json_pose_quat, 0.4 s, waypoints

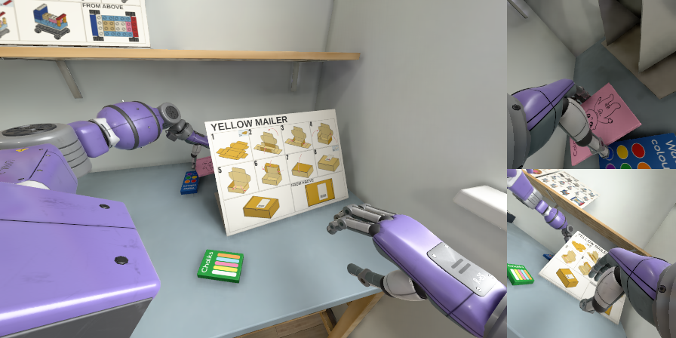R 408 79 142, 22 60 -77, 26 72 64, 48, tips 15 16 124, 21 78 125, 4 78 125, -13 79 122. L 471 612 56, 3 6 -100, -95 30 -1, 96, tips 15 9 123, 21 -106 124, 4 -106 124, -12 -105 121. Base. Head 46 31. Camera 191 65 387, 60 61 -52, 72 -70 0
{"right": {"position": [0.408, 0.079, 0.142], "rotation": [0.060, 0.161, 0.927, 0.335], "gripper": 0.048, "thumb": [0.015, 0.016, 0.124], "index": [0.021, 0.078, 0.125], "middle": [0.004, 0.078, 0.125], "ring": [-0.013, 0.079, 0.122]}, "left": {"position": [0.471, 0.612, 0.056], "rotation": [0.027, -0.591, 0.806, 0.015], "gripper": 0.096, "thumb": [0.015, 0.009, 0.123], "index": [0.021, -0.106, 0.124], "middle": [0.004, -0.106, 0.124], "ring": [-0.012, -0.105, 0.121]}, "base": [0.000, 0.000, 0.000], "head": [0.799, 0.549]}

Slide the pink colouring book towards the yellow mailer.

{"right": {"position": [0.408, 0.078, 0.142], "index": [0.021, 0.079, 0.126], "ring": [-0.013, 0.078, 0.122]}, "left": {"position": [0.415, 0.607, 0.067], "rotation": [0.025, -0.672, 0.740, 0.017], "gripper": 0.086, "thumb": [0.013, -0.012, 0.125], "index": [0.020, -0.087, 0.127], "middle": [0.004, -0.101, 0.125], "ring": [-0.012, -0.100, 0.122]}}
